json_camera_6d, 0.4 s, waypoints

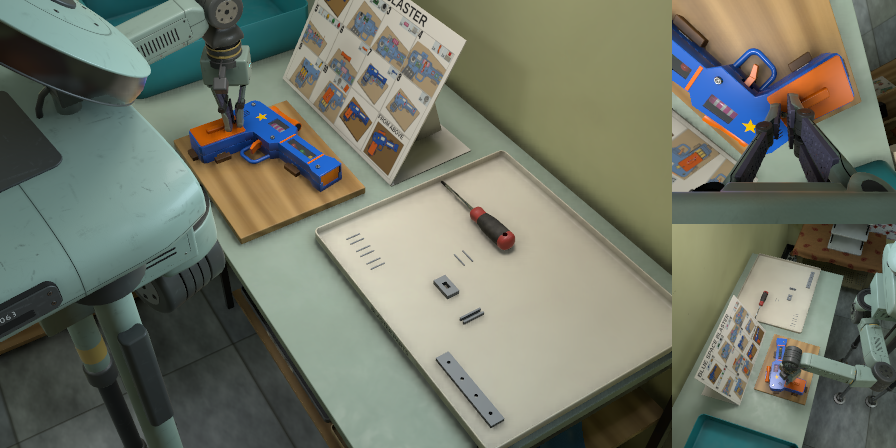R -197 -205 1519, 3 70 71, -100 -1 4, 8. Base. Camera 1004, -3 -71 -71
{"arm": {"position": [-0.197, -0.205, 1.519], "rotation": [-0.036, 0.711, -0.702, -0.999, -0.007, 0.043], "gripper": 0.008}, "base": [0.000, 0.000, 0.000]}

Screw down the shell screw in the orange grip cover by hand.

{"arm": {"position": [-0.192, -0.206, 1.519], "rotation": [0.481, 0.614, -0.625, -0.876, 0.357, -0.324], "gripper": 0.023}, "base": [0.000, 0.000, 0.000]}
